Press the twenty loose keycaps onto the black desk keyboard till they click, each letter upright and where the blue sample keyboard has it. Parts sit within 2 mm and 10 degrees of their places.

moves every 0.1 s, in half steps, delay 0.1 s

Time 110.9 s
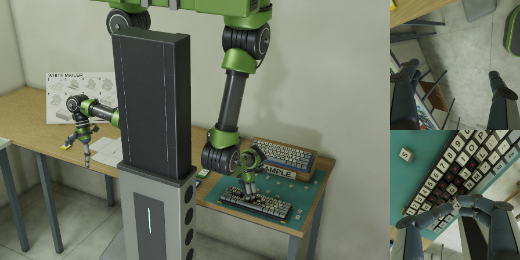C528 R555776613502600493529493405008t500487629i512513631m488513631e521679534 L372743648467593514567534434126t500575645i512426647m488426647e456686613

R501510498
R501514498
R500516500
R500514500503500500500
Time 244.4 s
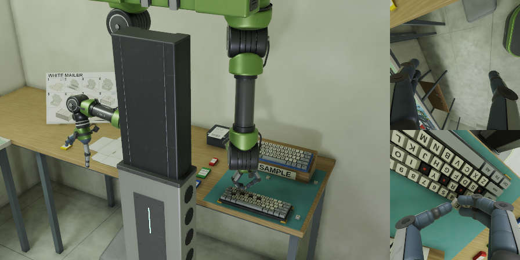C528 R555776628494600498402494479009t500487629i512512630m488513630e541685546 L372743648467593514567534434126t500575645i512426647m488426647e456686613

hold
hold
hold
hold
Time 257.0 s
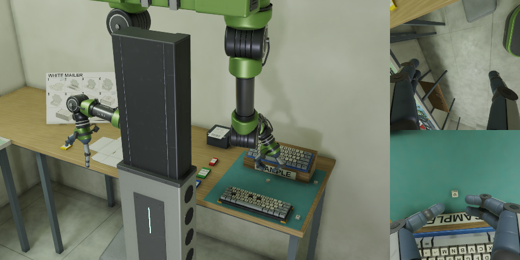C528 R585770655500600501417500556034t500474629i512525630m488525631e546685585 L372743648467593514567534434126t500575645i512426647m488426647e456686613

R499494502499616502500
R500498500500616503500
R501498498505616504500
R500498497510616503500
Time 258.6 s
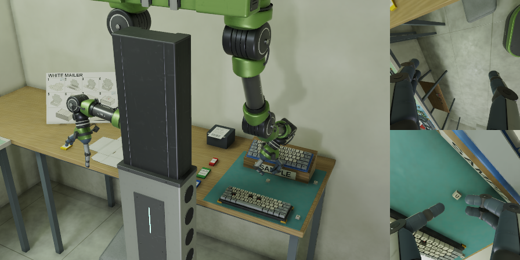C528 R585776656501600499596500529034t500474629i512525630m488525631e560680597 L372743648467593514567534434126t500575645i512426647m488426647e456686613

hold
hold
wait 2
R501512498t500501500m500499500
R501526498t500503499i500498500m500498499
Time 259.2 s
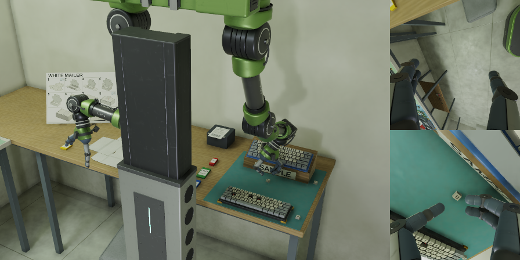C528 R584777656500600500596500527034t500474629i512525630m488525631e560680597 L372743648467593514567534434126t500575645i512426647m488426647e456686613

R501538498500502500500t500505500i500495500m500495500
R501542498m500495500
R501538498t500500501i500500501m500500501
R500530500t500502500i500499500m500498500
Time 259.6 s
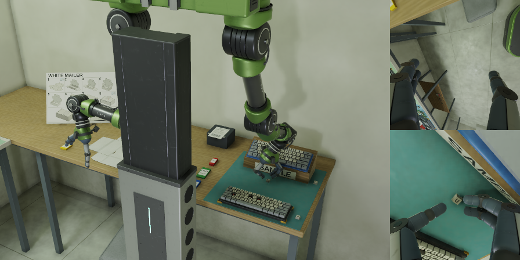C528 R585782656500600500596500527026t500478629i512521630m488521630e562678601 L372743648467593514567534434126t500575645i512426647m488426647e456686613

R500518497t500502500i500498500
Rt500502499i500498499
Rt500504498i500497499m500497499
Rt500501500i500499500m500499500
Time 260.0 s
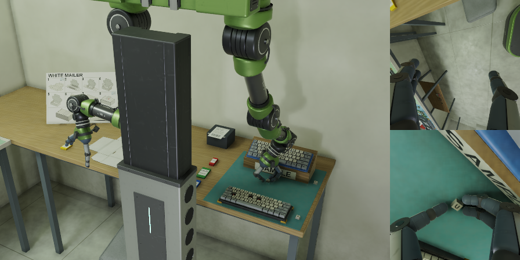C528 R585786656500600500596500527023t500479629i512520630m488520631e565676605 L372743648467593514567534434126t500575645i512426647m488426647e456686613

R498498499t500503499i500498499m500498499
Rt500503502i500496501m500496501
Rt500504501
Rt500504501i500496501m500496501
Rt500505500i500495500m500495500
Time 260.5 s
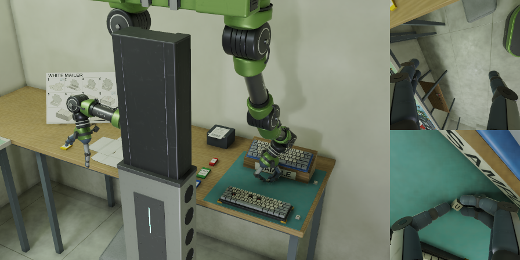C528 R585786656500600500596500527015t500483629i512516630m488516631e565676605 L372743648467593514567534434126t500575645i512426647m488426647e456686613

Rt500505500i500495500m500494500
Rt500499500i500495500m500499499
Rt500501499i500499499m500498498
Rt500504497i500498498m500497497
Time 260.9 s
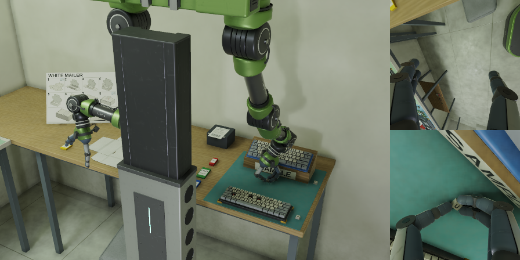C528 R585786657500600500596500527010t500486630i512513631m488514632e565676605 L372743648467593514567534434126t500575645i512426647m488426647e456686613

Ri500499498
Ri500499499m500497499
Rt500503499
hold
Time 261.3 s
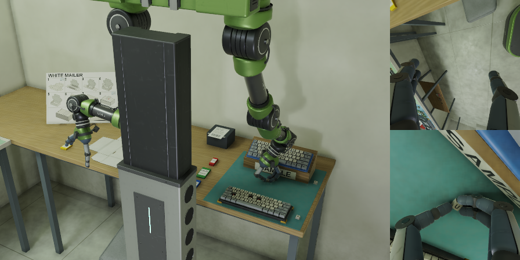C528 R585786656500600500596500527009t500487629i512513630m488514631e565676605 L372743648467593514567534434126t500575645i512426647m488426647e456686613

hold
R500496497502500501500
R500492497
R500484497
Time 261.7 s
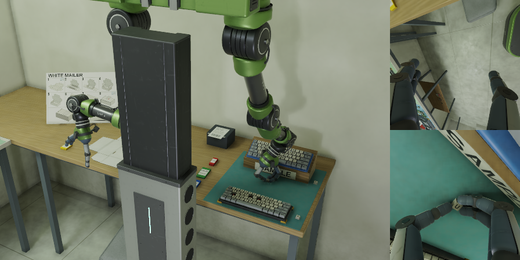C528 R585786656500600500596500527009t500487629i512513631m488514631e565676604 L372743648467593514567534434126t500575645i512426647m488426647e456686613

R497474493
R490462476
R481456452501500498500
R468458418501500496500
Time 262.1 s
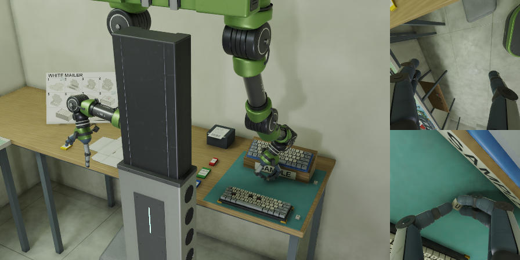C528 R584782656500600501596500527009t500487629i512513631m488514632e562679600 L372743648467593514567534434126t500575645i512426647m488426647e456686613

R456466390501498496500i500497498m500495497
R448476366502496494500t500503499
R444484359502496494500
R446492360502496494500
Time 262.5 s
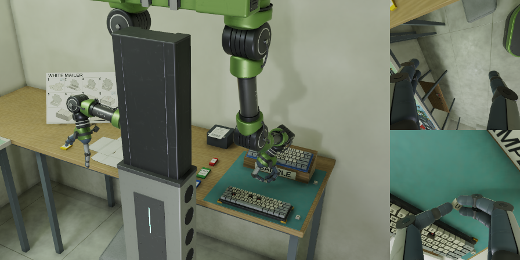C528 R579777641502600501596498527009t500487629i512513630m488514631e549686580 L372743648467593514567534434126t500575645i512426647m488426647e456686613

R451496373502498494500
R461498400501498496500
R473500431
R485500462t500502500i500498499m500496498
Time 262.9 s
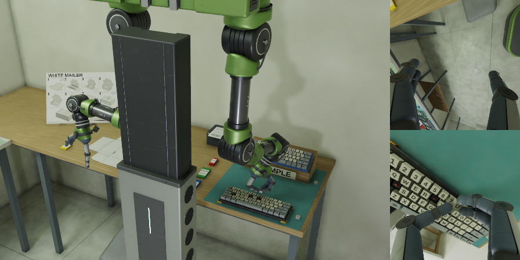C528 R571776620505600503596494529009t500487629i512513630m488514631e535687561 L372743648467593514567534434126t500575645i512426647m488426647e456686613

R493500483498500499500
R497500493t500502499
hold
hold
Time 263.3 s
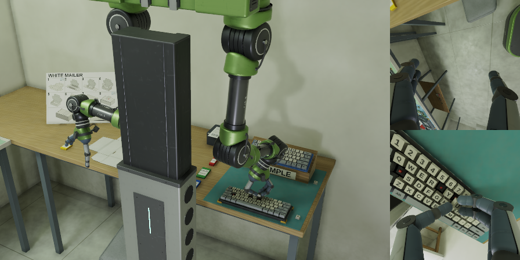C528 R569776615506600502595494529009t500487630i512512630m488513631e532686557 L372743648467593514567534434126t500575645i512426647m488426647e456686613

R500506497
R500510497
R501516498500500497500
R501516498
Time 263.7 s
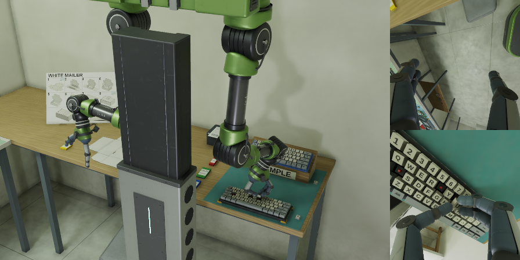C528 R569776615506600502595494529008t500487629i512512630m488513631e532686557 L372743648467593514567534434126t500575645i512426647m488426647e456686613

R501514498
R500512500t500501499m500497498
Rt500501500i500499500m500499500
Rt500499500i500501500m500501500
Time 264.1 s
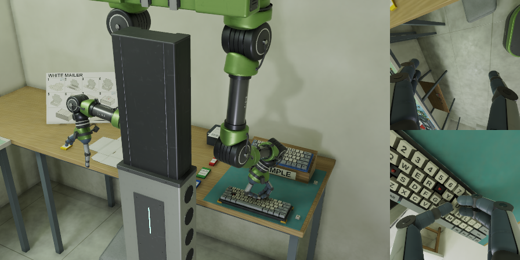C528 R569779615507600502595493529008t500487629i512512630m488513631e533686558 L372743648467593514567534434126t500575645i512426647m488426647e456686613

Rt500498500i500503500m500503500
Rt500496500i500504500m500504500
Rt500495500i500504500m500504500
Ri500503500
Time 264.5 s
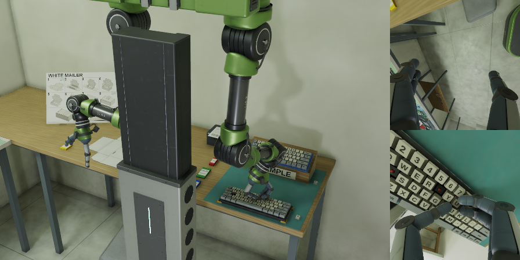C528 R569779615507600502595493529012t500485629i512515630m488516631e533686558 L372743648467593514567534434126t500575645i512426647m488426647e456686613

Rt500497500i500502500m500501499
R501498498
R501494498
R501488498
hold
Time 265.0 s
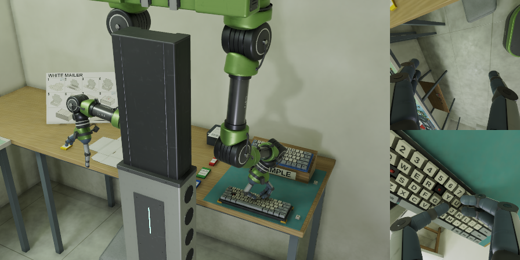C528 R569779615507600502595493529020t500481629i512518631m488518631e533686558 L372743648467593514567534434126t500575645i512426647m488426647e456686613

hold
R498498499
hold
hold
R509498501501500498500
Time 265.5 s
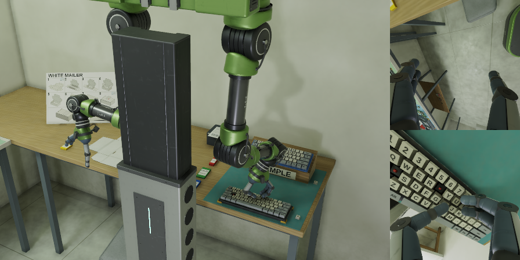C528 R569778615507600502595493529020t500481629i512518631m488518630e533686557 L372743648467593514567534434126t500575645i512426647m488426647e456686613

R516498505
R524500508502500497500
R526502509502500497500
R519508504
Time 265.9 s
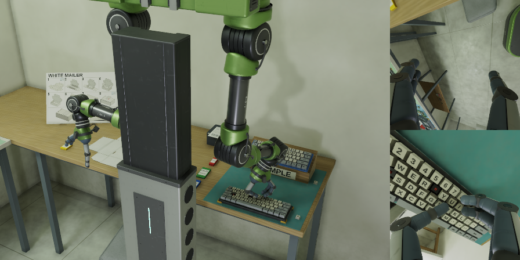C528 R571778616508600503595491529020t500481629i512518631m488518630e533686558 L372743648467593514567534434126t500575645i512426647m488426647e456686613

R512512501
R503512500
R500508500
hold
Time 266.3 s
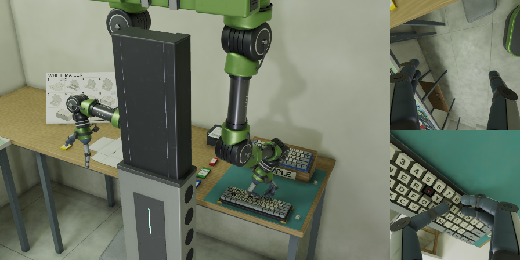C528 R573779617509600503595491529019t500481629i512518631m488518630e534687560 L372743648467593514567534434126t500575645i512426647m488426647e456686613

hold
Rt500499501
Rt500499502
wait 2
R513496489501498498500t500494502i500504500m500504500
R528488478500494500500t500493502
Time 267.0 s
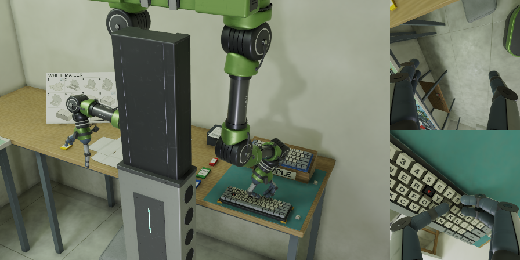C528 R573779616509600503595491529019t500482629i512518631m488518630e534687560 L372743648467593514567534434126t500575645i512426647m488426647e456686613

R557484455499490502500t500489501i500507500m500507500
R585480438499486502500t500493500m500505500
R609484418499482502500t500498499
R621490407498478503500t500502499
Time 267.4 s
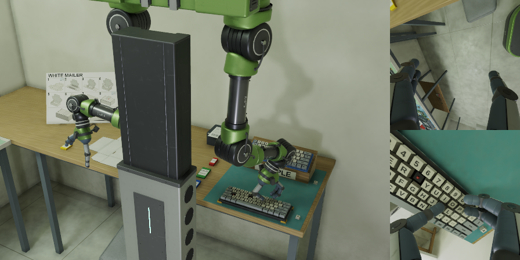C528 R580777611508600504594491534034t500472631i512524631m488524631e534687562 L372743648467593514567534434126t500575645i512426647m488426647e456686613

R622496403496478502500
R614498410496478502500
R592500428496484502500
R565500448496488502500
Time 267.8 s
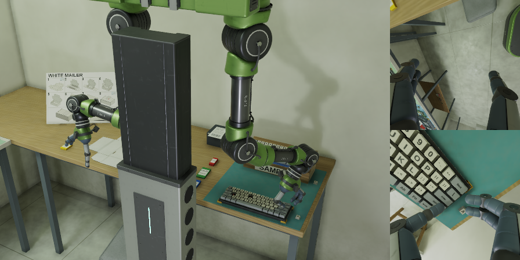C528 R600776597506600504589493544034t500474630i512525631m488525631e540687567 L372743648467593514567534434126t500575645i512426647m488426647e456686613

R537498470
R516498485
hold
hold
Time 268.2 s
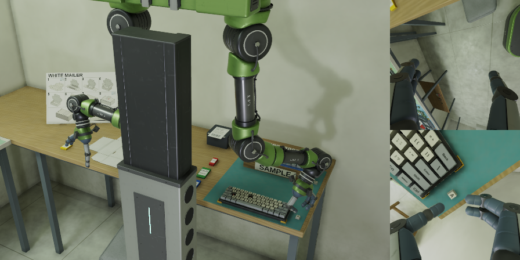C528 R608776590504600503587495549034t500474630i512525631m488525631e546687570 L372743648467593514567534434126t500575645i512426647m488426647e456686613

hold
R497514500499500502500
R493528500496500505500t500503498i500498499m500498499
R490540500495500506500t500503500i500497500m500497500
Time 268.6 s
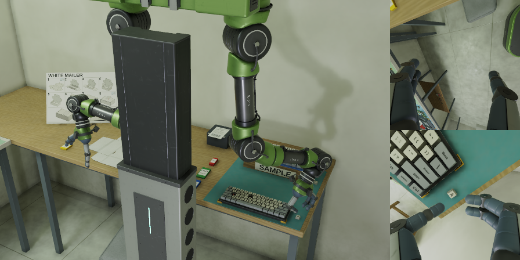C528 R608777590504600503587495549034t500474630i512525631m488525631e546687570 L372743648467593514567534434126t500575645i512426647m488426647e456686613

R489544502495500506500t500502500i500499500m500499500
R492538501496500505500t500503499i500498499m500498499
R494530501t500501500i500499500m500499500
R498518499t500503499i500498499m500498499
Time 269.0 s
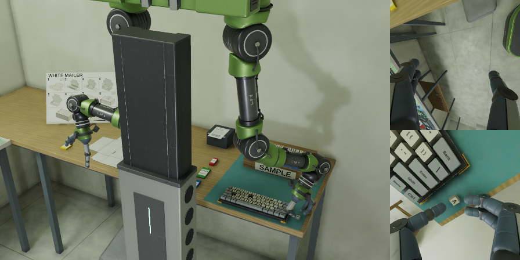C528 R607783590501600500587499549029t500477629i512523630m488523630e551687572 L372743648467593514567534434126t500575645i512426647m488426647e456686613

Rt500500501i500500501m500500501
Rt500499501i500500501m500500501
Rt500503501i500497501m500497501
Rt500504500i500495500m500495500
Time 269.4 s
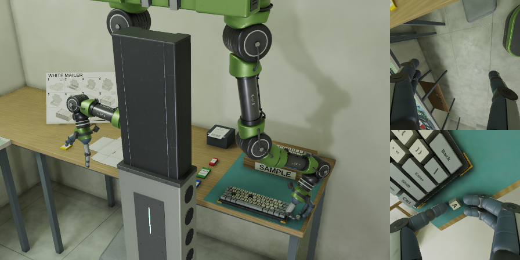C528 R606786590500600500587500549027t500478629i512522630m488522630e552686572 L372743648467593514567534434126t500575645i512426647m488426647e456686613

Rt500505500i500495500m500495500
Rt500505500i500495500m500495500
Rt500505500i500495500m500495500
Rt500505500i500495500m500495500
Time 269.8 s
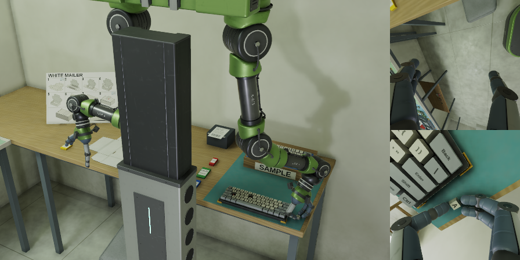C528 R606786590500600500587500549018t500483629i512517631m488517631e552686572 L372743648467593514567534434126t500575645i512426647m488426647e456686613

Rt500505500i500495500m500495500
Rt500505500i500495500m500495500
Rt500499500i500500499m500495500
Rt500499500i500500499m500495500
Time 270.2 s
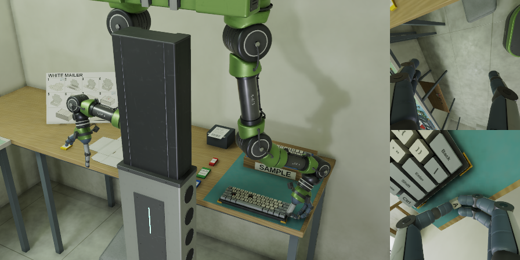C528 R606786590501600500587500549008t500488630i512514631m488512631e552686572 L372743648467593514567534434126t500575645i512426647m488426647e456686613

Rm500495500
Rt500501500m500500499
Rt500503498i500497499m500500499
Ri500498499
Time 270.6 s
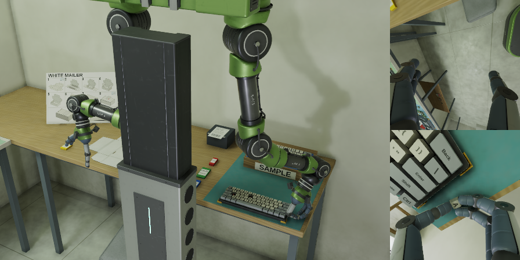C528 R606786590500600500587500549007t500486630i512514631m488507631e552686572 L372743648467593514567534434126t500575645i512426647m488426647e456686613

hold
R500500503t500502500i500497499
R501498508t500501500
R508498520m500499500
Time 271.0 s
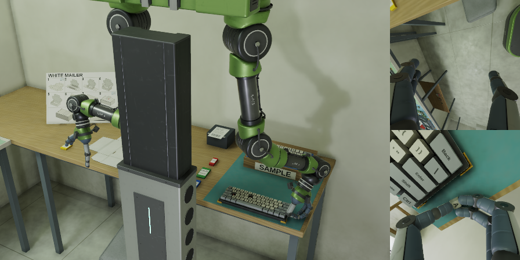C528 R606786590500600500587500549006t500488629i512514631m488508630e552686572 L372743648467593514567534434126t500575645i512426647m488426647e456686613

R515498533502500501500
R525498548
R531498559
R533500563
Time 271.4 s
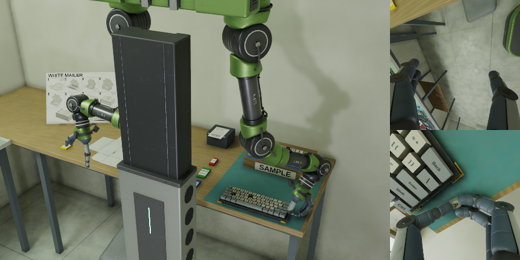C528 R608786595500600500587500549005t500488629i512514631m488507630e556686574 L372743648467593514567534434126t500575645i512426647m488426647e456686613

R530500564t500502499
R526498553
R519498538
R511500523
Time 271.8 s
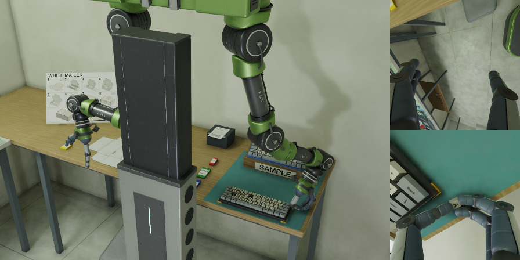C528 R614786605500600500587500549005t500488629i512513631m488507630e565683580 L372743648467593514567534434126t500575645i512426647m488426647e456686613

hold
R502502504t500501500i500498499
Rt500501500i500500501
Rt500498500i500502500m500502500
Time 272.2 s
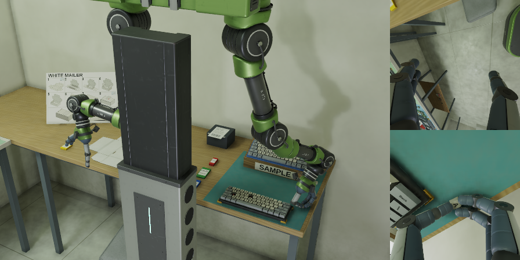C528 R615786608500600500587500549005t500488629i512513631m488507630e567682582 L372743648467593514567534434126t500575645i512426647m488426647e456686613

R500500500t500497500i500503500m500503500
Rt500496500i500504500m500505500
Rt500492500i500508500m500512501
Rt500492500i500506500m500512501
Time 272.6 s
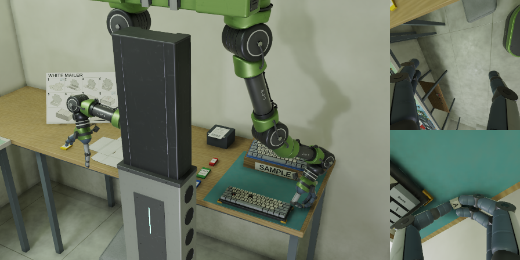C528 R615786608500600500587500549010t500485629i512516631m488509630e568682583 L372743648467593514567534434126t500575645i512426647m488426647e456686613

hold
Rm500505500
hold
R498494499t500496500i500503500m500504500
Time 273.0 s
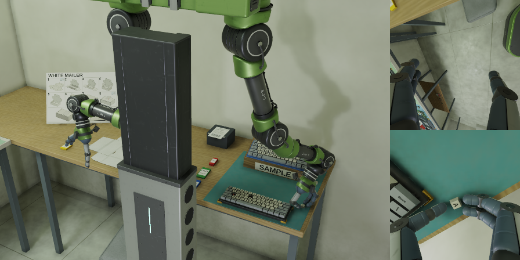C528 R615786608500600500587500549027t500477629i512522631m488521631e568682583 L372743648467593514567534434126t500575645i512426647m488426647e456686613

R498482499m500504500
R498466499
R498452499t500499500
R497450498
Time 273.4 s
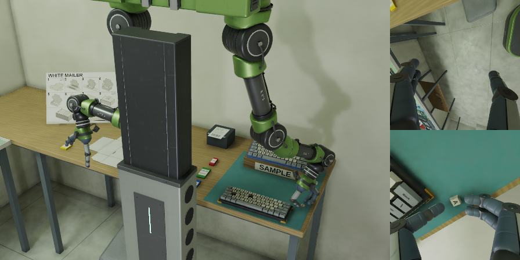C528 R615783608500600500587500549034t500474629i512524631m488525631e566683582 L372743648467593514567534434126t500575645i512426647m488426647e456686613

R498458499
R498472499
R501484498
hold
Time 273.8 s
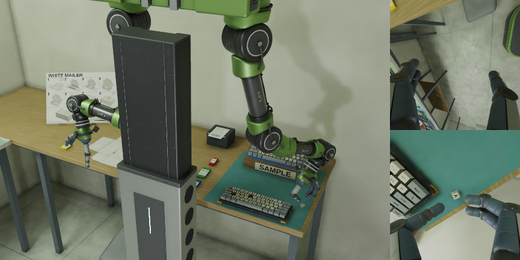C528 R615776608500600500587500549034t500474629i512525631m488525631e562684579 L372743648467593514567534434126t500575645i512426647m488426647e456686613

hold
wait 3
R497498498
hold
hold
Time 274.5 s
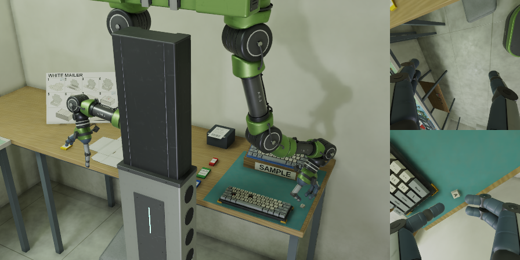C528 R615776608500600500587500549034t500474629i512525631m488525631e562684579 L372743648467593514567534434126t500575645i512426647m488426647e456686613

hold
R498498499500490500500
R498498499500474500500
R498500499500448500500
R498500499500422500500
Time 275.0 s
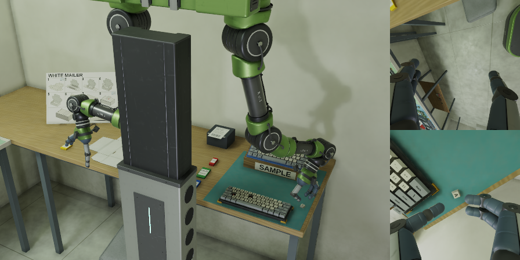C528 R615776608500600500585500553034t500474629i512525631m488525631e561684579 L372743648467593514567534434126t500575645i512426647m488426647e456686613

R498500499500400500500
R498498499500388500500
R500498497500386497500
R498500499500392497500
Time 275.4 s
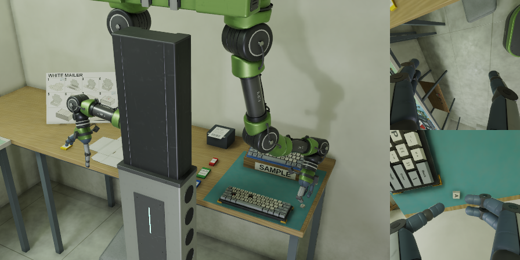C528 R615776608500600501549500587034t500474629i512525631m488525631e559685580 L372743648467593514567534434126t500575645i512426647m488426647e456686613

R498502496498414499500
R498504499500438500500
R500502497500466500500
hold
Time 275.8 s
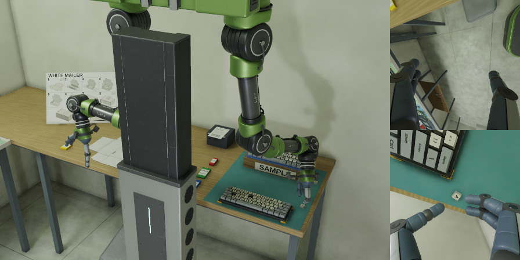C528 R615776608500600500499500600034t500474629i512525631m488525631e553686577 L372743648467593514567534434126t500575645i512426647m488426647e456686613

hold
hold
hold
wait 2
R500514500500498500500t500501499i500498499m500499499
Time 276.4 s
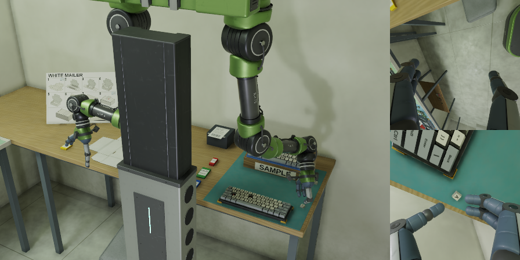C528 R615776608500600500493500600034t500474629i512525631m488525631e552686577 L372743648467593514567534434126t500575645i512426647m488426647e456686613

R500528500t500503499i500497499m500497499
R500540500t500505500i500495500m500495500
R500544500
R500538500t500502501i500499500m500499501
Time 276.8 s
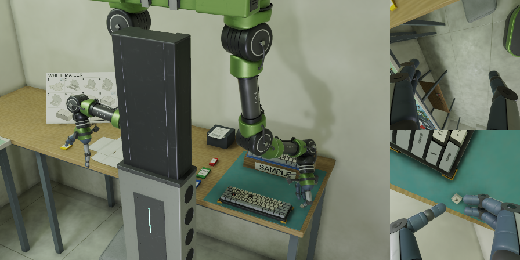C528 R615781608500600500492500600027t500477629i512521631m488522630e553686578 L372743648467593514567534434126t500575645i512426647m488426647e456686613

R501530498t500502499i500498499m500498499
R500518497t500502500i500499500m500498500
Rt500502499i500498499m500498499
R498502499t500503499i500497499m500497499
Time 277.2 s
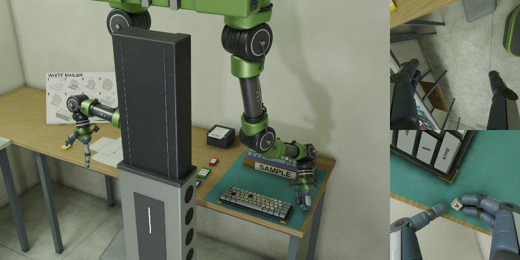C528 R615786608500600500492500600023t500480629i512519630m488520630e556685580 L372743648467593514567534434126t500575645i512426647m488426647e456686613

Rt500502500i500497500m500497500
Rt500504501i500496501m500496501
Ri500496501m500496501
Rt500504501i500495501m500496501
Rt500505500i500495500m500495500
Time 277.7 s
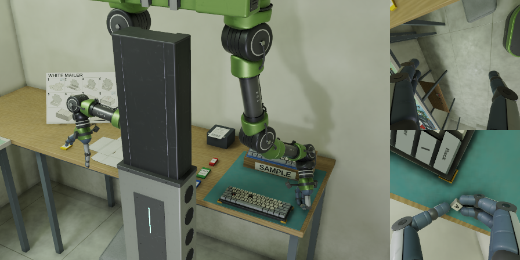C528 R615786608500600500492500600015t500483629i512515631m488516631e556685580 L372743648467593514567534434126t500575645i512426647m488426647e456686613

Rt500505500i500495500m500495500
Rt500501499i500499499m500499499
Rt500502498i500498498m500498498
Rt500504497i500496497m500496497
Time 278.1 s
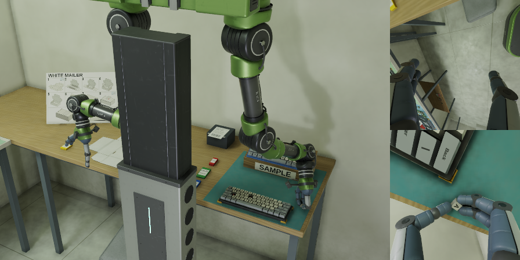C528 R615786608500600500492500600010t500486630i512512632m488514632e556685580 L372743648467593514567534434126t500575645i512426647m488426647e456686613

hold
hold
R500496497
R500492497500500497500
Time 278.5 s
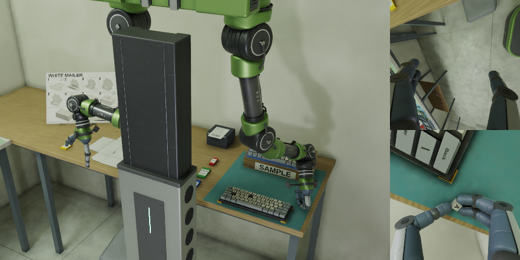C528 R615786608500600500492500600010t500486629i512512631m488514631e556685580 L372743648467593514567534434126t500575645i512426647m488426647e456686613

R498482496
R491470499
R470460503500498500500
R443456511502494501500
